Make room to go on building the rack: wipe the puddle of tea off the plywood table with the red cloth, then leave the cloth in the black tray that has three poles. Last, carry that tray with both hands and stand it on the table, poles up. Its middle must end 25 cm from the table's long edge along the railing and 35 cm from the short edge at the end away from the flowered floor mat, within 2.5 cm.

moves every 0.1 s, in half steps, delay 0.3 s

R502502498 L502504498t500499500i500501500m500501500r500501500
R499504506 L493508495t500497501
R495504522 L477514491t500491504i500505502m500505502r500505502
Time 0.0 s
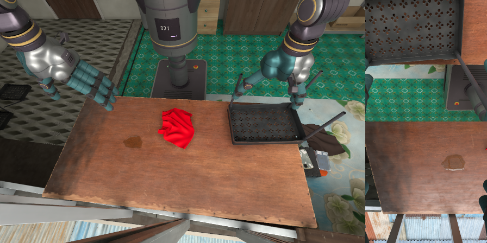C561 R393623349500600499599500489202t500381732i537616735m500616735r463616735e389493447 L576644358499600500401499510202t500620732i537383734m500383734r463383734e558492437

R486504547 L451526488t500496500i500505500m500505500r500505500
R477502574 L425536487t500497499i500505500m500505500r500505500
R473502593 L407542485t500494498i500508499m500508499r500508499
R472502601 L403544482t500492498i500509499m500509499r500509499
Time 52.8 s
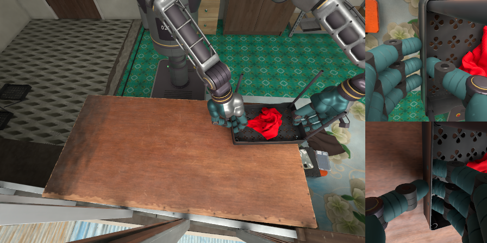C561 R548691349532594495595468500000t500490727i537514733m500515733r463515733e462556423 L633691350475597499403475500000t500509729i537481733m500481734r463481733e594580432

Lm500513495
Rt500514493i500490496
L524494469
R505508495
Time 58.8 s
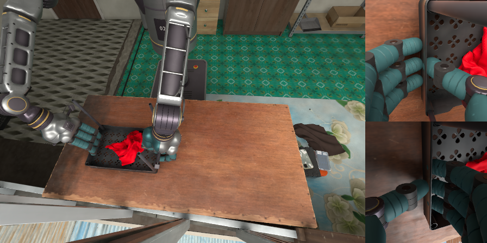C561 R372690324531595491594468490000t500490727i537514734m500514734r463515734e370566431 L457691317475597503404474510000t500509729i537482733m500482734r463482733e505559409

Rt500510495i500495497m500493497r500493497 Lt500487494i500506498m500511496r500507497
Rt500505498i500497499m500496499r500496499 Lt500494497i500503499m500505498r500504499
R510508497t500501500i500499500m500499500r500499500 L500504496t500500499i500501500m500501500r500501500
R510506497t500499500i500501500m500501500r500501500 L500502496t500501500i500499500m500499500r500499500
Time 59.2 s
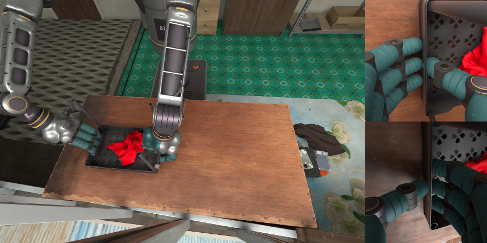C561 R372690324531595491594468490000t500490727i537514734m500514734r463515734e370566431 L457691317475597503404474510000t500509729i537482733m500482734r463482733e505559409

R510504497t500498500i500502500m500502500r500502500 L500502496t500501500i500499500m500499500r500499500
R510496499t500500499i500500499m500500499r500500499 L500494496t500500499i500501499m500501499
R508482499t500500499i500501500m500501500r500501500 L502484496i500500499m500501499
R508460499t500495500i500506500m500506500r500505500 L504464497t500506500i500496499m500497499r500496499
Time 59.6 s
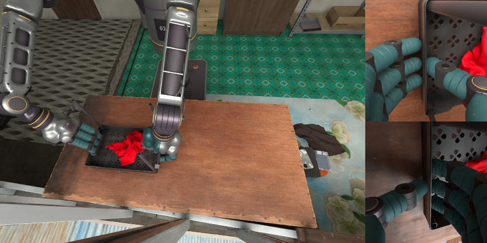C561 R372690324531595491594468490000t500488728i537515734m500516734r463516734e370566431 L457690316474597503404474510004t500511729i537479734m500479735r463479734e505558409

R508436499t500485502i500513501m500512501r500512501 L508442499t500518502i500487500m500489499r500488499
R506418499t500477503i500515501m500515501r500514501 L520428502t500522502i500483501m500484499r500482500
R502410500t500483503i500511501 L539428507t500517502i500489501m500489500r500489501
R502412498t500492502r500506500 L561440513t500510501i500497501m500498501r500497501
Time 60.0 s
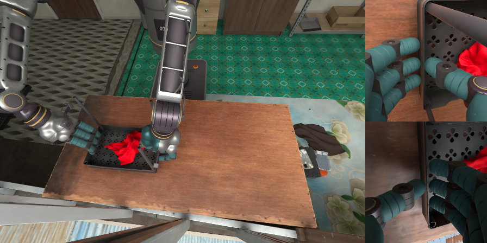C561 R373684324531595491594468490008t500483728i537519733m500519734r463519734e369561431 L457685316474596503404474510009t500514729i537476733m500477734r463477733e506554409

R502414498 L576450517t500505501i500503501r500503501
R502414498i500501500m500501500 L573462517i500504501
R502414496 L555474511i500503500
R502414496 L532488506
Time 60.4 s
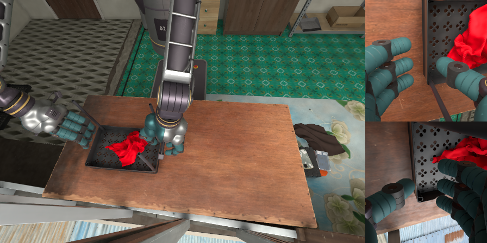C561 R373665324531595491594468490039t500465731i537532735m500532735r463532735e367546434 L465669319474596502404474510040t500533731i537464734m500465734r463464734e511537411

R502416496 L516502500r500501500
R500416496 L504508497
R502414498
R503414504
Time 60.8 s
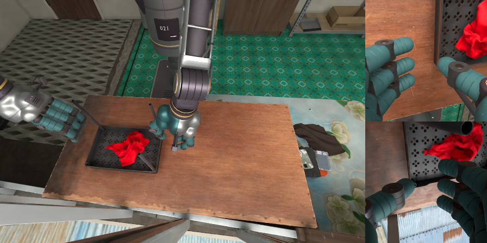C561 R373645324531595491594468490039t500465732i537532735m500533735r463533735e367535436 L475663322473596502404473510040t500535732i537467735m500467735r463467735e518527413

R506418517
R508426537 L504504498
R509434558
R509448561 L502504498
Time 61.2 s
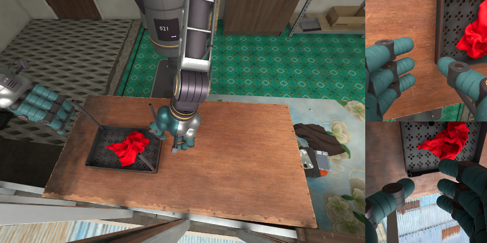C561 R373623326531595491594468490039t500465732i537532735m500533735r463533735e368522440 L475664322474596503404473510040t500535732i537467734m500467735r463467734e518528412

R506464547502500498500
R503484525
R501500506
R500508496 L501506494
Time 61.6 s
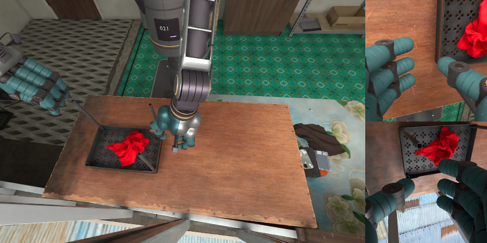C561 R375612337531595490594468490039t500465732i537532735m500533735r463533735e364507450 L475663322474596503404473510040t500535732i537467734m500467735r463467734e518528412

hold
hold
L502502498
R506500501
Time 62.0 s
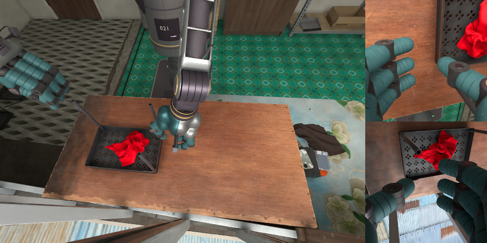C561 R374610339532594491594468490039t500465732i537532735m500533735r463533735e363505452 L475664322474596503404474510040t500535732i537467734m500467735r463467734e518528412

R508500501
R506500501 L502504500
hold
L500504496
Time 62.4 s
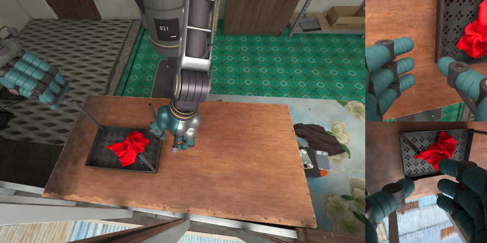C561 R375610340532594491594468490039t500465732i537532735m500533735r463533735e363504453 L475663322474596503404474510040t500535732i537467734m500467735r463467734e518528413

R502506496
R502506496
hold
hold
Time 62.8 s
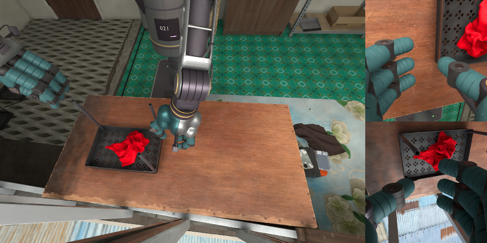C561 R375610340532594491594468490039t500465732i537532735m500533735r463533735e363504453 L475663322474596503404474510040t500535732i537467734m500467735r463467734e518528413

hold
hold
hold
R502504496
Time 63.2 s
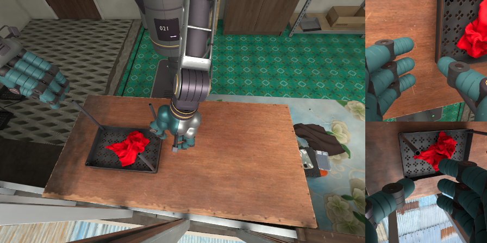C561 R375610340532594491594468490039t500465732i537532735m500533735r463533735e363504453 L475663322474596503404474510040t500535732i537467734m500467735r463467734e518527413

hold
hold
hold
hold
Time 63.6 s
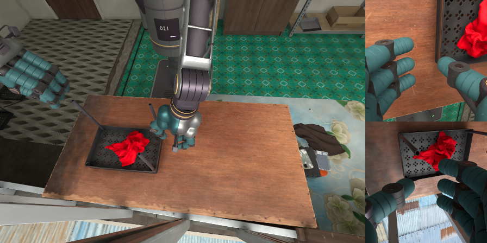C561 R375610340532594491594468490039t500465732i537532735m500533735r463533735e363504453 L475663322474596503404474510040t500535732i537467734m500467735r463467734e518527413

hold
hold
hold
hold
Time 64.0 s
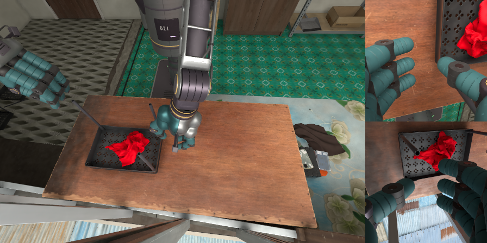C561 R375610340532594491594468490039t500465732i537532735m500533735r463533735e363504453 L475663322474596503404474510040t500535732i537467734m500467735r463467734e518527413

done
